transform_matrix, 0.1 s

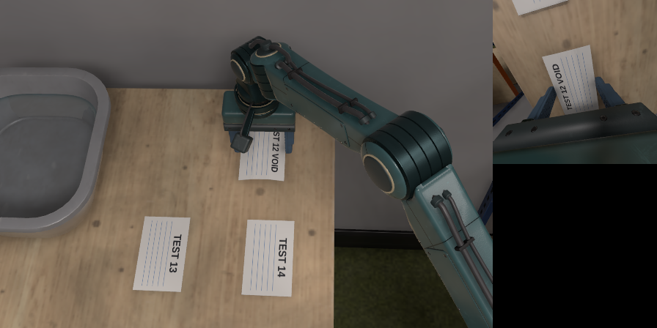R 585 -64 33, 0 0 -100, 70 71 0, 75. Camera 101 293 977, 43 -28 -86, -65 -75 -8
matrix: -0.709 0.705 0.002 0.585 0.705 0.709 0.002 -0.064 0.000 0.002 -1.000 0.033; gripper: 0.075

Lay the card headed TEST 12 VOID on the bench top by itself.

matrix: -0.709 0.705 0.002 0.596 0.705 0.709 0.002 -0.074 0.000 0.003 -1.000 0.022; gripper: 0.073
